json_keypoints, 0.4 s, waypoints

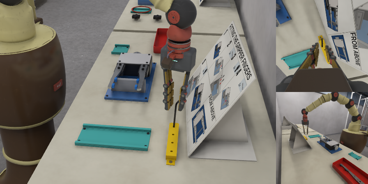R 741 -175 102, -1 -1 -100, 100 -7 -1, 25. Base. Camera 984 -1097 691, -32 80 -50, 93 36 -1
{"arm": {"points": [742.3, -173.6, 222.4, 718.4, -173.8, 102.7, 763.2, -176.8, 102.2]}, "base": [0.0, 0.0, 0.000]}

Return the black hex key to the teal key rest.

{"arm": {"points": [742.1, -170.6, 257.2, 718.3, -170.5, 137.4, 764.1, -173.8, 137.1]}, "base": [0.0, 0.1, 0.000]}
